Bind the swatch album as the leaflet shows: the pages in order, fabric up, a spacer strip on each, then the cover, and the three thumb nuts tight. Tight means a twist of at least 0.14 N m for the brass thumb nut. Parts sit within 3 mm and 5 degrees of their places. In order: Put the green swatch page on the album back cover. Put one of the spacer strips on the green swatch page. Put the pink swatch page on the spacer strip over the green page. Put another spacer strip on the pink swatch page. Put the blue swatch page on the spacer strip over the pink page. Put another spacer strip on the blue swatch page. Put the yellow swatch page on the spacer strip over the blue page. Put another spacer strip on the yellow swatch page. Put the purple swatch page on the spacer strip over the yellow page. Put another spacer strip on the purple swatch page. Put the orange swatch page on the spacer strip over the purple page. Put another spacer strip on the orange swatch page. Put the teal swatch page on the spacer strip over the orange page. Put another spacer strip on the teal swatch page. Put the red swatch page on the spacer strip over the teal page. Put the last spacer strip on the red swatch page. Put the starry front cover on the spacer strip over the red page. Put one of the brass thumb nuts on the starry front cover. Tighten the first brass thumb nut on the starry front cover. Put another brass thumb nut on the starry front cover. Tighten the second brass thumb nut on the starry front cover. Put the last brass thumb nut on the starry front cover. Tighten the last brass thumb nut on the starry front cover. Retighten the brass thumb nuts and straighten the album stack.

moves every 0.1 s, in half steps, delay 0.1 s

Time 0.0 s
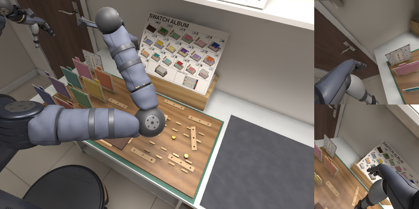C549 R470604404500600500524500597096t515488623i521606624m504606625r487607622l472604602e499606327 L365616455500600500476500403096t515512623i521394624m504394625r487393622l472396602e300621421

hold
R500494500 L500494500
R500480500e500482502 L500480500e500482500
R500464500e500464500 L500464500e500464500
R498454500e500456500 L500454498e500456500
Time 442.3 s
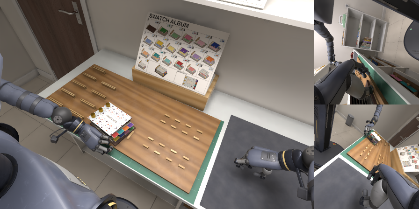C549 R588656309500600500412500548017t517524607i517569607m506543574r490540566l478539560e575595233 L451676344555579527444511582029t515475624i524431626m506431625r490459566l479461560e344602365

L505500505
L505502505
L506502503500498500500
L508500503500494500500
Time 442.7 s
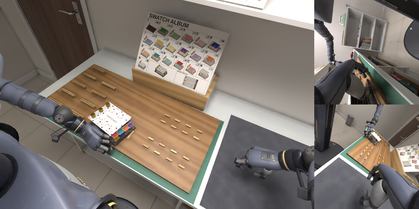C549 R588656309500600500412500548017t517524607i517569607m506543574r490540566l478539560e575595233 L452677345555579527444511582029t516475624i524431626m506431625r490460566l479461560e345603365

L512500502500492500500
L514500502500492500500
L512500502500492500500t498501501
L512500504500492500500
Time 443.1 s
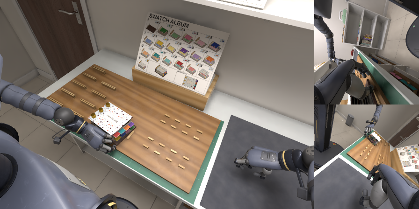C549 R588656309500600500412500548017t517524607i517569607m506543574r490540566l478539560e575595233 L454677345553579530440511579028t517474624i524431626m506431625r490460566l478461560e346605365

L514500504500492498500t497502501
L500500500500500500500t496502500
L496502501t494502500
hold
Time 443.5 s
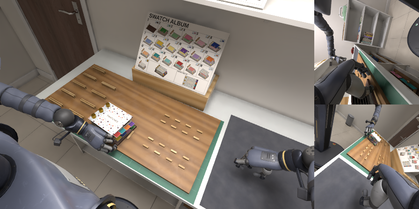C549 R588656309500600500412500548017t517524607i517569607m506543574r490540566l478539560e575595233 L455676345552580531437511577029t516475625i524431626m506431625r490460566l478461560e345608363

Lt496502500
hold
Lt496503500
hold
hold
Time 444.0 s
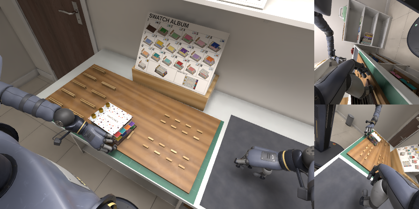C549 R588656309500600500412500548017t517524607i517569607m506543574r490540566l478539560e575595233 L455677345552580531437511577028t515474624i524431626m506431625r490460566l478461560e345608364

hold
Lt496504500
hold
hold
Lt497504500
hold
hold
hold
hold
hold
hold
hold
hold
hold
hold
Lt498504501
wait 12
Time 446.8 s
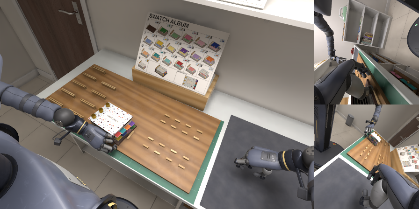C549 R588656309500600500412500548017t517524607i517569607m506543574r490540566l478539560e575595233 L455676345552580531438511577029t515475624i524431626m506431625r490460566l478461560e345608364

hold
hold
hold
hold
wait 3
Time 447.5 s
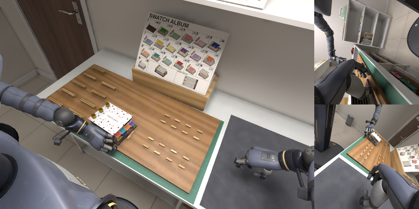C549 R588656309500600500412500548017t517524607i517569607m506543574r490540566l478539560e575595233 L455676345552580531438511577029t515475624i524431626m506431625r490460566l478461560e345608364

Lt498504500
hold
hold
hold
hold
Lt499504501
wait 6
Lt498503500
hold
hold
hold
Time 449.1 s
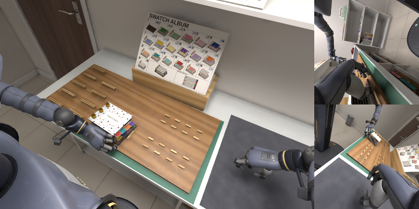C549 R588656309500600500412500548017t517524607i517569607m506543574r490540566l478539560e575595233 L455676345552580531438511577029t515475624i524431626m506431625r490460566l478461560e345607364

hold
hold
hold
Lt499504501
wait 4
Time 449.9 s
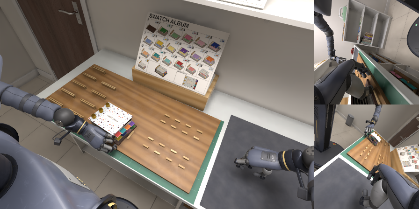C549 R588656309500600500412500548017t517524607i517569607m506543574r490540566l478539560e575595233 L455676345552580531438511577029t515475625i524431626m506431625r490460566l478461560e345607364

hold
hold
Lt499504500
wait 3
L502502502500498498500
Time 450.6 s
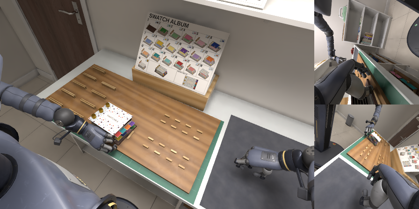C549 R588656309500600500412500548017t517524607i517569607m506543574r490540566l478539560e575595233 L455676345552580531438511577029t515475624i524431626m506431625r490460566l478461560e345607364

L504500503500496498500
L508500503502496500500t499504501
L510502503500496500500
L509502505
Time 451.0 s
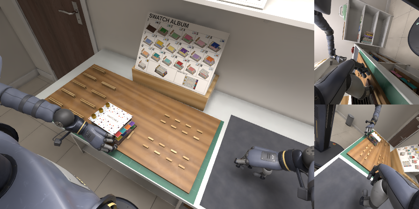C549 R588656309500600500412500548017t517524607i517569607m506543574r490540566l478539560e575595233 L455676345552579533436511576029t516475624i524431626m506431625r490460566l478461560e345609363

L509504507500498500500t497503500
L511504508t496503500
L502502500t494503500
hold
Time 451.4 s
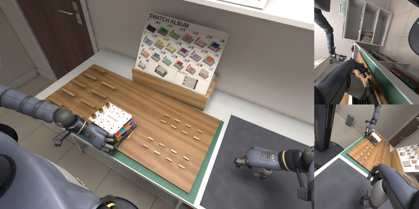C549 R587656309500600500412500548017t517524607i517569607m506543574r490540566l478539560e575595233 L456676346550580533434511574030t518476624i524431626m506431625r490460566l478461560e345610362

L502502500t494503501
L502500502
hold
Lt495503500
